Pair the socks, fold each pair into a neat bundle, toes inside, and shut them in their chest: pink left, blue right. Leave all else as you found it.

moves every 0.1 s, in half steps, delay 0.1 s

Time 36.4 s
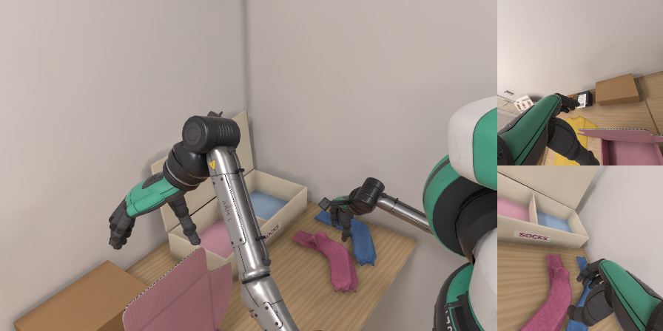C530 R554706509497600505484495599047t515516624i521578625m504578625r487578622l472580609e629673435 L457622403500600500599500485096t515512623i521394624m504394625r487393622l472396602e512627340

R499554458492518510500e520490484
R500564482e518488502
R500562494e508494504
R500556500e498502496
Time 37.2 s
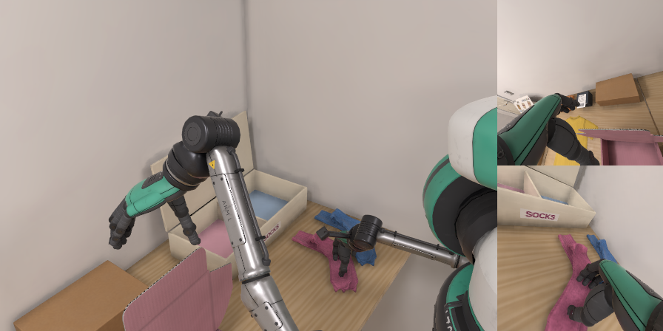C530 R553725498489599500498500600047t515516624i521578625m504578625r487578622l472580609e632673429 L457622403500600500599500485096t515512623i521394624m504394625r487393622l472396602e512626340

Rm500500501
Rt500504500i500497500m500498501r500497500l501498500
Rt500506500i500495500m500496501r500495500l501495500
Ri500495500m500496500r500495500
Rt500505500i500495500m500495500r500495500l500496500
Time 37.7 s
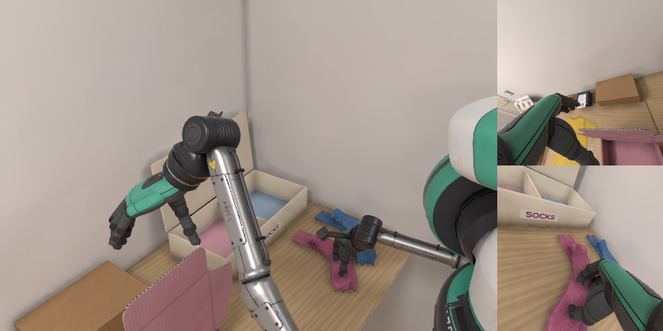C530 R553725498489599500498499600043t515518625i521576625m504577625r487576622l473578609e632673429 L457622402500600500599500485096t515512623i521394624m504394625r487393622l472396602e512626340

Rt500504500i500495500m500495500r500495500l500496500
Rt500504500i500495500r500495500l500496500
Rt500505500i500494500m500496501r500495500l500496500
Rt500505500i500494500m500496501r500495500l500495500
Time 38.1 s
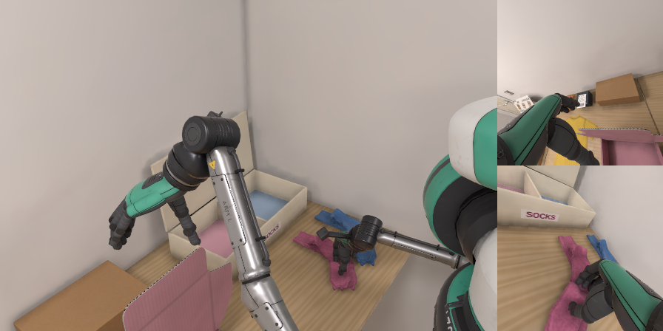C530 R552725498489599500498500600033t515522625i521570626m504571625r487569622l473572609e632673429 L457622402500600500599500485096t515512623i521394624m504394625r487393622l472396602e512626340

Rt499505500i500494500m500496501r500495500l500495500
Rt499506500i500494500m500496501r500494500l500495500
Rt499506500i500494500m500496501r500494500l500495500
Rt500506499i500493499m500495500r500494500l500495500
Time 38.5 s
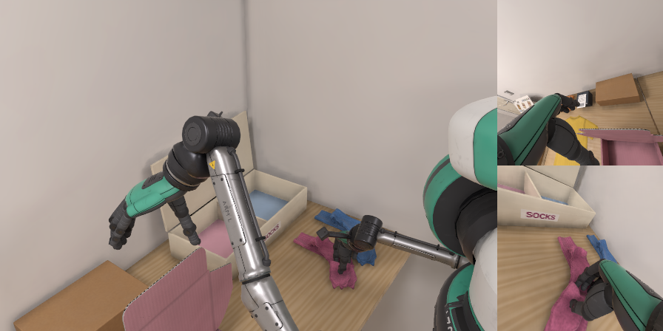C530 R552725498489599500498500600022t515527625i521563626m504565625r487563622l473566609e632673429 L457622402500600500599500485096t515512623i521394624m504394625r487393622l472396602e512626340

Rt500506499i500493499m500495500r500494500l500495500
Rt500506500i500494500m500495500r500494500l500495500
Ri500495500m500496500r500494500l500495500
Rt500505500i500494500m500496501r500494500l500494500
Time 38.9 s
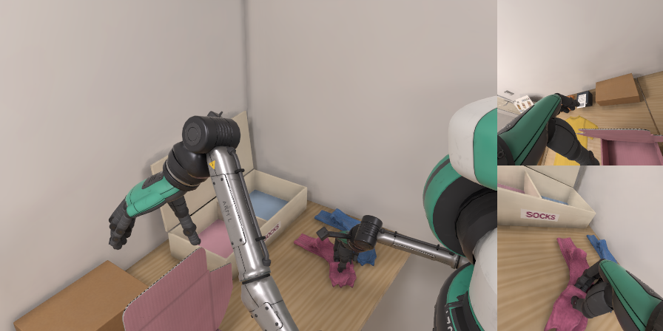C530 R552725498489599500498500600009t515533625i521556626m504559625r487556622l472560609e632673429 L457622402500600500599500485096t515512623i521394624m504394625r487393622l472396602e512626340

Rt500507499i500493499m500496500r500494499l500494500
Rt500508499i500493498m500496500r500494499l500494500
Rt500504499m500495500l500494500
R500502500i500497499
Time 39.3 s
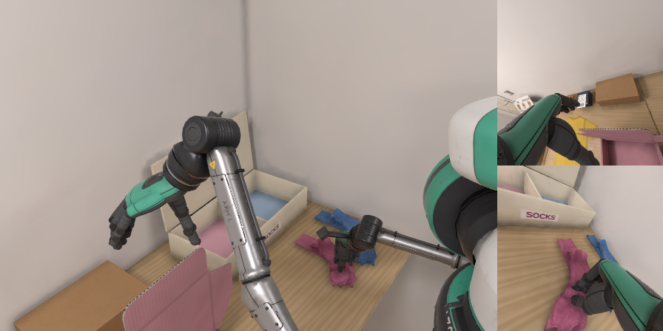C530 R552725498489599500498500600004t515534626i522552626m504554625r487549622l472553610e632673429 L457622402500600500599500485096t515512623i521394624m504394625r487393622l472396602e512626340

R500482504m500495500
R496456506m500495500
R488434500500502500500t500509498i499496499m500499499
R480422492500504498500t501516495i499492497m500498497e486502524
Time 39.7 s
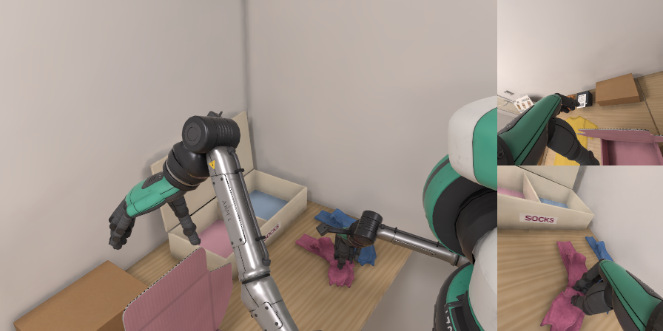C530 R552721499489599500498500600002t515534626i522552626m504551626r487547621l472549610e632672430 L457622403500600500599500485096t515512623i521394624m504394625r487393622l472396602e512626340

R466418479500506496500t502522493i498489496m501496497e474508532
R456418469500508496500t502523492i498489495m501494497e457514535
R453420461498508496500e445518537
R453420455498508496500i499488495e437518541
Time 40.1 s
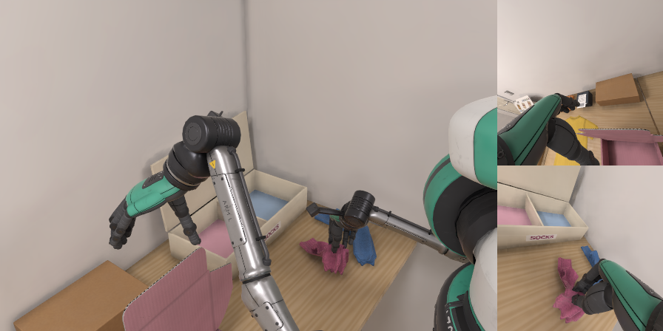C530 R546704495491600501503500600000t514536625i521551626m504551625r487547621l472549610e626674436 L457622403500600500599500485096t515512623i521394624m504394625r487393622l472396602e512626340

R455426445500508496500e433514539
R459434441500508496500e428516529
R467450447500506496500e416534479
R475464458498504498500e392554402
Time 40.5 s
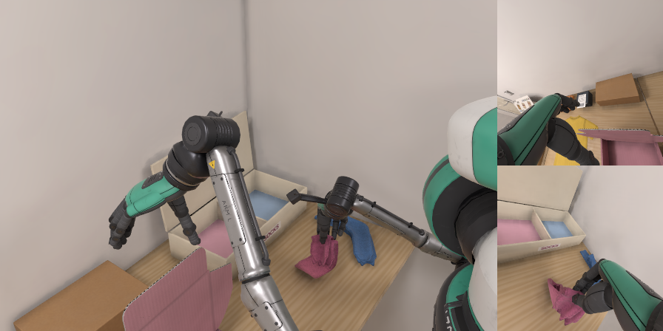C530 R536688484493600501509499600000t514537625i521552626m504552626r487547621l472549610e613678443 L457622403500600500599500485096t515512623i521394624m504394625r487393622l472396602e512626340

R479472460498504498500e390548376
R479476458498504496500e404524394
R479474460500504496500e417508415
R479472462500504498500e427498429
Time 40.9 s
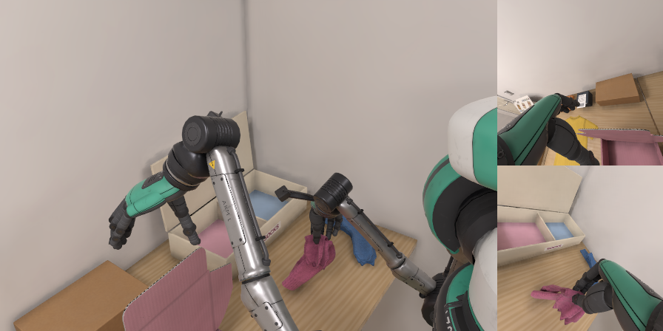C530 R532682475495600500512500599000t514537625i521552626m504552626r487547621l472548610e591686422 L457622402500600500599500485096t515512623i521394624m504394625r487393622l472396602e512626340

R484482474e455498457
Re484498486
hold
hold
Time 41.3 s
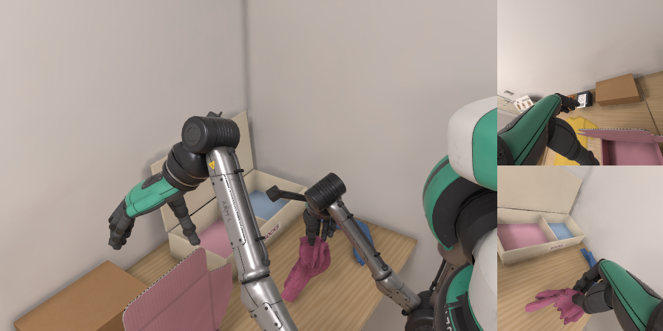C530 R528678470496600500514500599000t514537625i521552626m504552626r487547621l472548610e581686413 L457622402500600500599500485096t515512623i521394624m504394625r487393622l472396602e512627340

hold
hold
hold
hold
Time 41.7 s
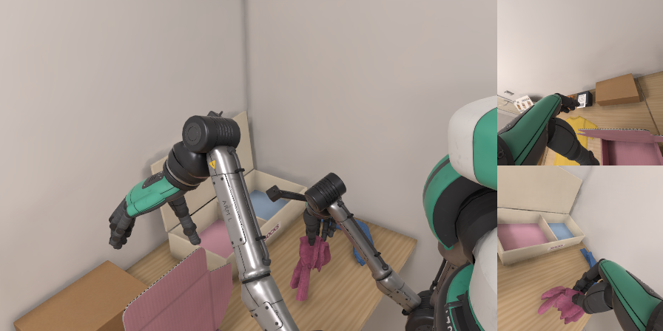C530 R528678470496600500514500599000t514537625i521552626m504552626r487547621l472548610e582686413 L457622403500600500599500485096t515512623i521394624m504394625r487393622l472396602e512626340

hold
hold
hold
hold
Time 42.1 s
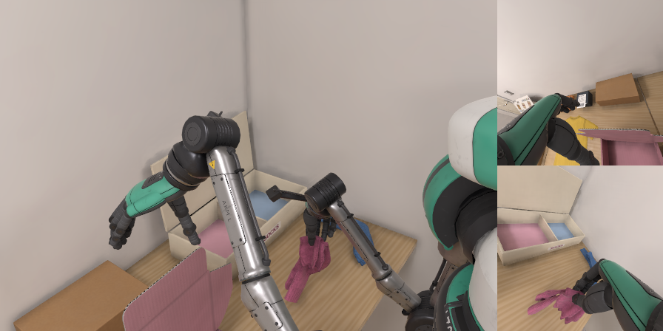C530 R528678470496600500514500599000t514537625i521552626m504552626r487547621l472548610e582686413 L457622403500600500599500485096t515512623i521394624m504394625r487393622l472396602e512626340

hold
R504520506e522502504
R506542514500502502500e544504511
R506552530e554504527
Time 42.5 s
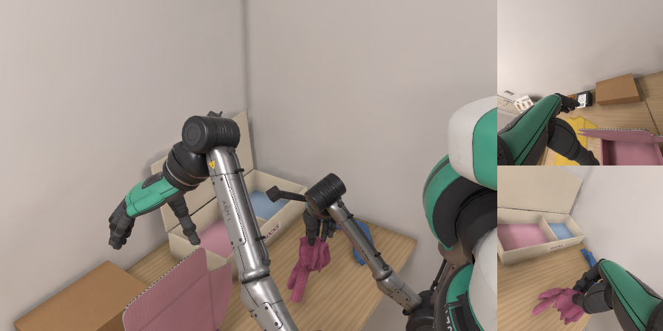C530 R529679470496600500514500599000t514537625i521552626m504552626r487547621l472548610e583686413 L457622402500600500599500485096t515512623i521394624m504394625r487393622l472396602e512626340

R501552546500500504500e544502529
R497550556e526500520
R495546560502500504500e514500516
R491540562502500506500e517498534
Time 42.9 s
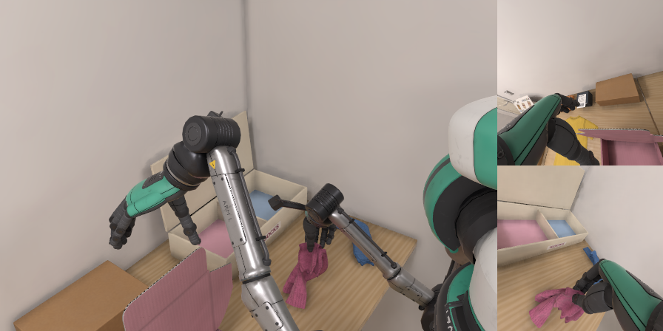C530 R529691479494600500514501599000t514537625i521552626m504552626r487547621l472548610e592687418 L457622403500600500599500485096t515512623i521394624m504394625r487393622l472396602e512626340

R489538562e525494556
R489536562502500504500e527488566
R487536556502500504500e525486560
R484536524e513492532
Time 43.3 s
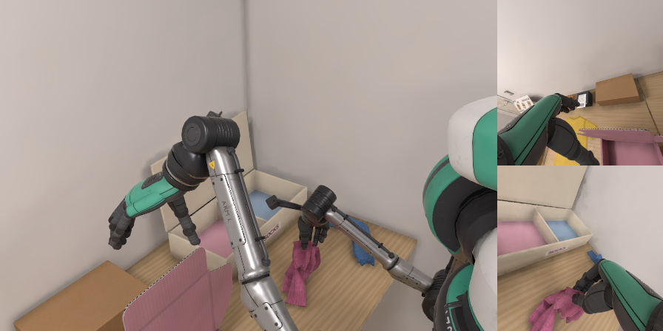C530 R527699492491600501514500599000t514537625i521552626m504552626r487547621l472548610e596685429 L457622403500600500599500485096t515512623i521394624m504394625r487393622l472396602e512626340

R478534488500500504500e506500502
R475530458e510500500
R475530444e510500498
R477530442502504500500e502500494
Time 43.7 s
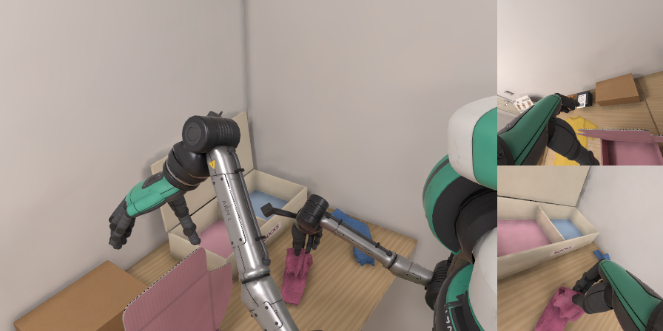C530 R522707492489599501514501599000t514537625i521552626m504552626r487547621l472548610e598684432 L457622403500600500599500485096t515512623i521394624m504394625r487393622l472396602e512627340

R479532444500510500500e496500498
R479532448500514500500e486502496
R479532454498516500500e482502498
R485532462498516500500e486500504
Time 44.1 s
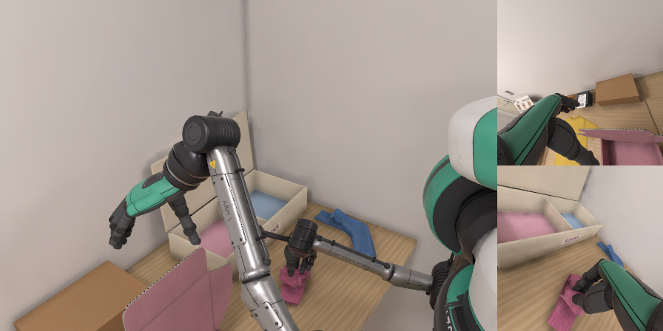C530 R517714480489599503521500598000t514537625i521552626m504552626r487547621l472548610e598684432 L457622403500600500599500485096t515512623i521394624m504394625r487393622l472396602e512626340

R490528472500512500500e490500500
R498518484500506500500
hold
R500500500
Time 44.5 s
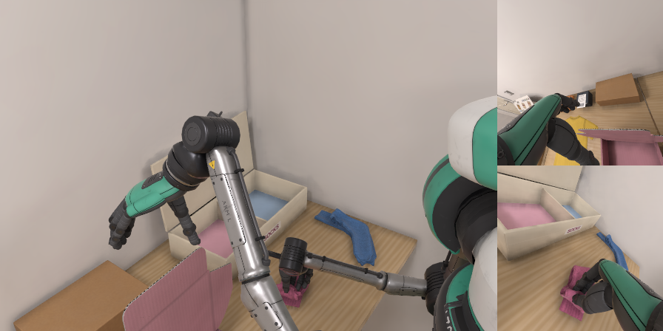C530 R515719474490599503529500596000t514537625i521552626m504552626r487547621l472548610e596685431 L457622403500600500599500485096t515512623i521394624m504394625r487393622l472396602e512626340

hold
Rt503520492m500495497r500501500l500501500
R500498500t502511496i500497499m500502499r500508502l499506501
R500496500500502500500t501493499i500516501m499516500r499520502l498518502
R500494500t501480500i500523500m500520500r499525501l500529500
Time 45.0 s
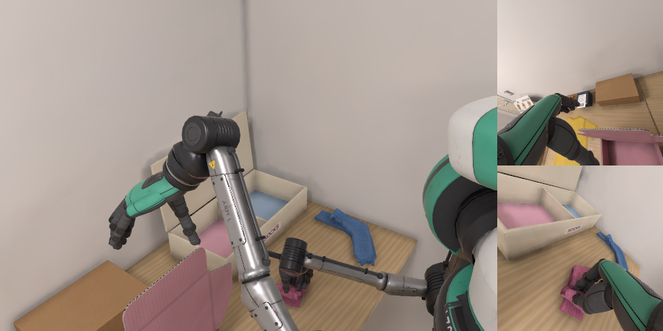C530 R515720474490599503529500596001t514537625i521552626m504553626r487549622l472550610e596685431 L457622403500600500599500485096t515512623i521394624m504394625r487393622l472396602e512626340

R500494500t501476500i499521499r500522499l501523499
R500492500t500484500i500514498m500513500r501512498
R502488500t500494500i500506499m500507500r501507499l501505499
R500468500t500499500i500502500
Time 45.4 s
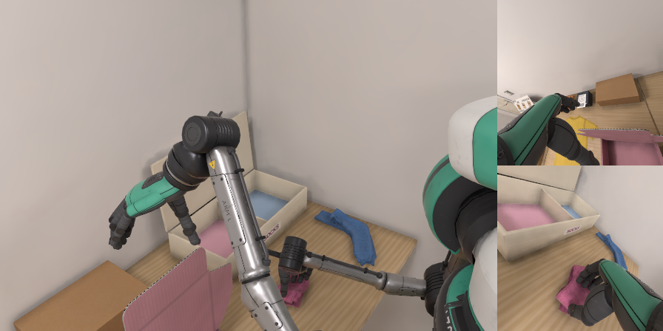C530 R515718474490599503530500595043t515517624i521576626m504574626r487575622l472578610e595685431 L457622403500600500599500485096t515512623i521394624m504394625r487393622l472396602e512626340

R500448504
R516434518500496500500
R537434535500494500500
R559458553500492500500e548488529
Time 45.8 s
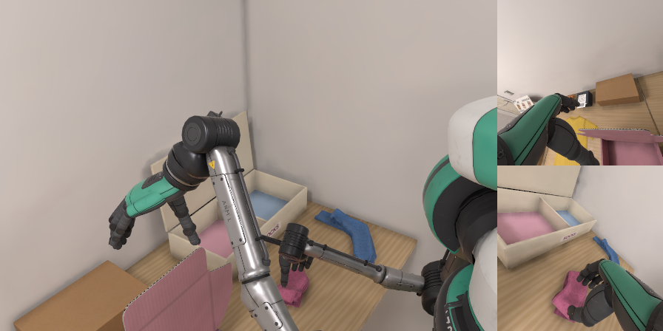C530 R516709475489599503529500596047t515515624i521578626m504578626r487579622l472580610e595684433 L457622403500600500599500485096t515512623i521394624m504394625r487393622l472396602e512626340

R573486565500492500500e568484521
R581500567500490500500e578482511
R581502565500490500500e576480501
R581504565500490498500e572478497
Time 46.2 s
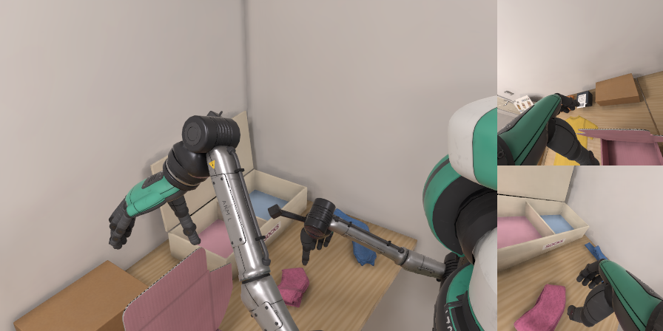C530 R531703488489599502523501597047t515515624i521578626m504578626r487579622l472580610e608681437 L457622403500600500599500485096t515512623i521394624m504394625r487393622l472396602e512626340

R581504567502490500500e568474495
R581504567502490500500
R581504567500492500500
R581502567500492500500
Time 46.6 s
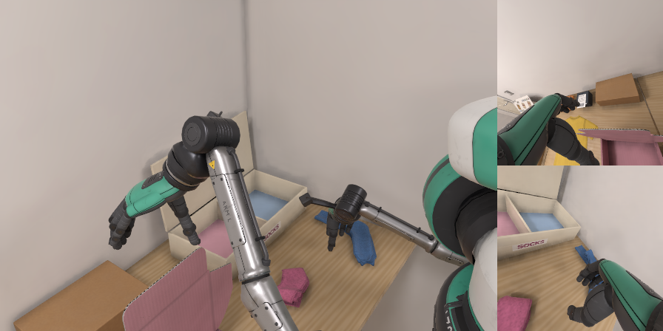C530 R548704502489599501515500599047t515515624i521578626m504578626r487579622l472580610e622676436 L457622403500600500599500485096t515512623i521394624m504394625r487393622l472396602e512627340

R579504565502490500500
R573512561502490500500e540474499
R567522555502492500500e532478501
R547538541e516488496
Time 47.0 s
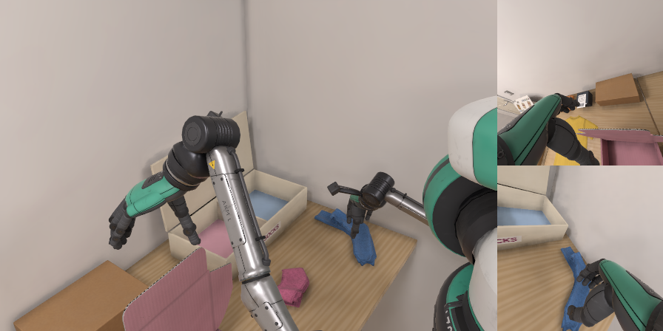C530 R565706516489599500508501600047t515515624i521578626m504578626r487579622l472580610e632671435 L457622403500600500599500485096t515512623i521394624m504394625r487393622l472396602e512626340

R528554524500498500500
R510558510
R504556502
R502552498
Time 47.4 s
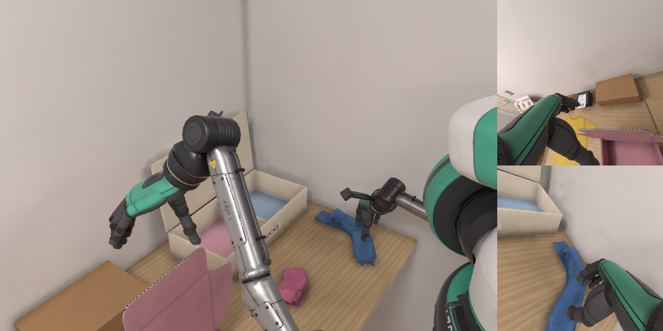C530 R572716522489599500505501600047t515515624i521578626m504578626r487579622l472580610e633670434 L457622403500600500599500485096t515512623i521394624m504394625r487393622l472396602e512626340

R500546498
R500528500
hold
hold
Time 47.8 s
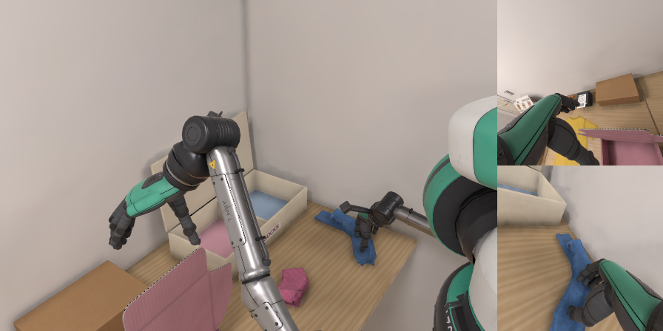C530 R572725523489599500505500600047t515515624i521578626m504577625r487579622l472580610e632672433 L457622403500600500599500485096t515512623i521394624m504394625r487393622l472396602e512626340

hold
hold
Rt500506500i500495500m500496501r500495500l500496500
hold
Ri500494500m500495500r500495500l500496500
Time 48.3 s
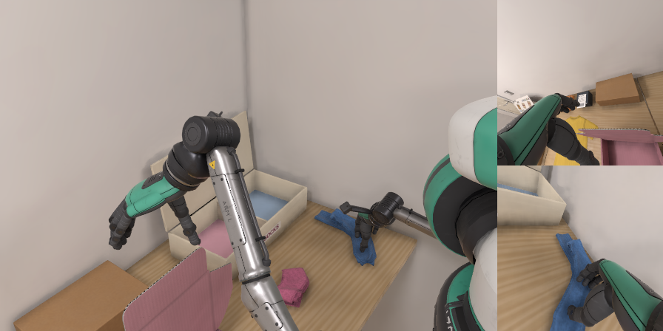C530 R572725523489599501505500600045t515516624i521576626m504576625r487578622l472579610e632672433 L457622402500600500599500485096t515512623i521394624m504394625r487393622l472396602e512626340

Rt500505500i500494500m500495500r500494500l500496500
Ri500494500m500495500l500496500
Rt500504500i500494500m500496500r500494500l500496500
Rt500504500i500494500m500496501r500494500l500495500
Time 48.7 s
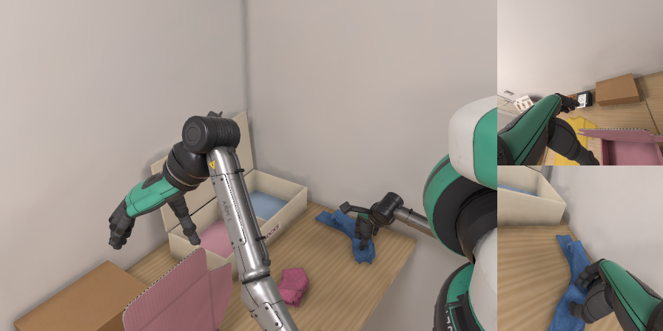C530 R572725523489599501505500600032t515523625i521569626m504570625r487570622l472574609e632672433 L457622402500600500599500485096t515512623i521394624m504394625r487393622l472396602e512626340

Rt500505500i500494500m500496501r500494500l500495500
Rt500505500i500493500m500496501r500494500l500494500
Rt499505499i500493499m500495500r500494500l500494500
Rt499505500i500493499m500495500r500494500l501494500
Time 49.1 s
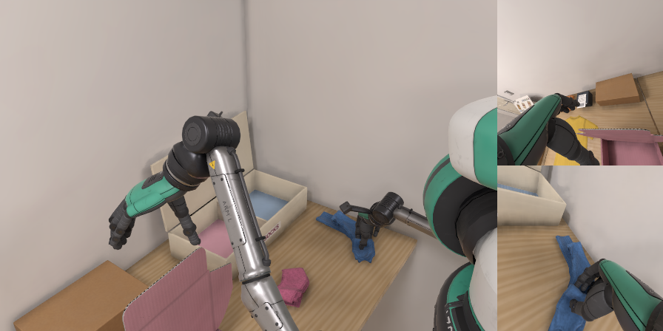C530 R572725523489599501505500600021t516527625i521562626m504565625r487563622l472567610e632672433 L457622402500600500599500485096t515512623i521394624m504394625r487393622l472396602e512626340

Rt500505500i500494500m500496500r500494500l501494500
Rt500504500i500495500m500496501r500494500l500494500
Rt500505500i500494500m500496501r500494500l500494500
Rt500506500i500493499m500496501r500494499l500494500
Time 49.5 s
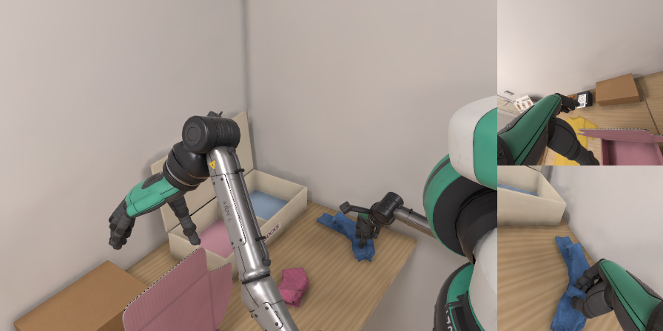C530 R572725523489599501505500600010t515532625i521555626m504558625r487556622l473560610e632672433 L457622402500600500599500485096t515512623i521394624m504394625r487393622l472396602e512626340

Ri500493498m500496500r500494499l500494500
Rt500508499m500495500r501495500l500494500
Rt500504499i500497499m500495500l500495499
R500504498i500498499m500495500
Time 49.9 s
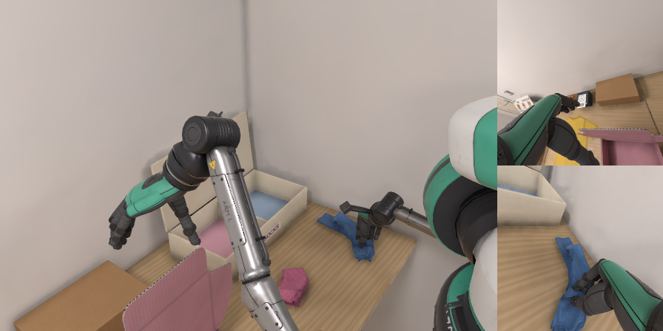C530 R572725523489599501505500600005t515533626i521552626m504553625r487549622l472552610e632672433 L457622402500600500599500485096t515512623i521394624m504394625r487393622l472396602e512626340

R500484500t500508498i499497499m500499499
R498456502t500515496i499494498m500499499
R490428502t501521493i499490496m500497497e510488518
R484414498500502498500t502523492i499488495m500495497e506488526
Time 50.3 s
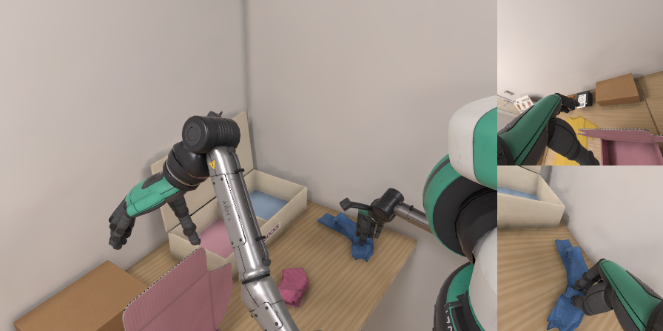C530 R572721523489599500505500600004t515534625i521553626m504552626r488547622l472549609e632671433 L457622403500600500599500485096t515512623i521394624m504394625r487393622l472396602e512626340

R472406490500504496500e496492530
R464402481500506496500e485494536
R458404471498506496500e479496540
R459408463498506494500e475498544
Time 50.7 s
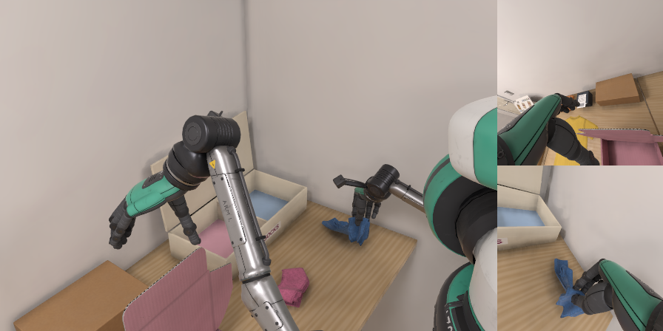C530 R566701521491600501508500600002t515536625i522553626m504552625r488547622l472549609e632669439 L457622403500600500599500485096t515512623i521394624m504394625r487393622l472396602e512626340

R457416449498506494500e471498542
R455424439498506494500e469498540
R461438441e469498536
R471454450498504496500e474498530
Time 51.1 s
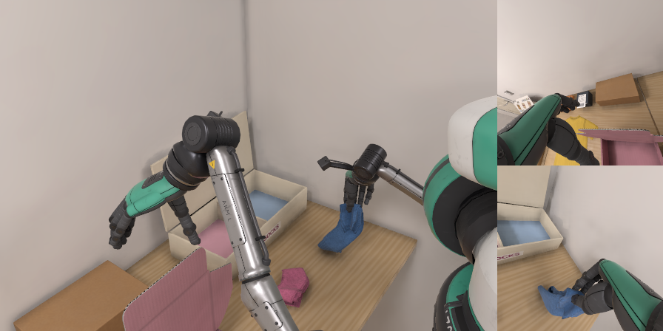C530 R557683511495600501513500599002t515536625i522553626m504552625r488547622l472549609e626669448 L457622403500600500599500485096t515512623i521394624m504394625r487393622l472396602e512626340

R482474470e482498522
hold
hold
hold
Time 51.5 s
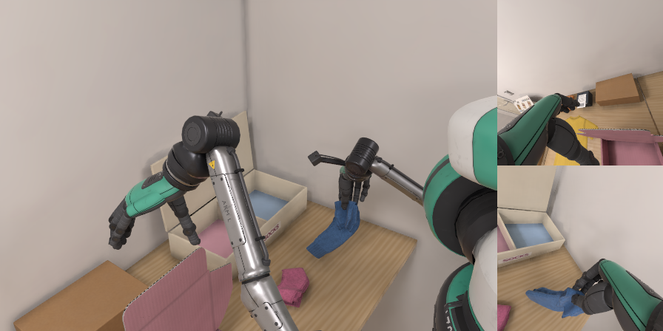C530 R553677504496600501515500599002t515536625i522553626m504552625r488547622l472549609e622668452 L457622403500600500599500485096t515512623i521394624m504394625r487393622l472396602e512626340

R500498498
hold
hold
hold
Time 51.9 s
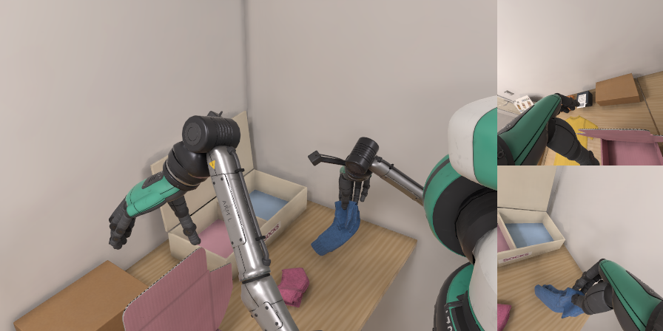C530 R553677504496600500515500599002t515536625i522553626m504552625r488547622l472549609e622668452 L457622403500600500599500485096t515512623i521394624m504394625r487393622l472396602e512626340

hold
R500500500
hold
hold
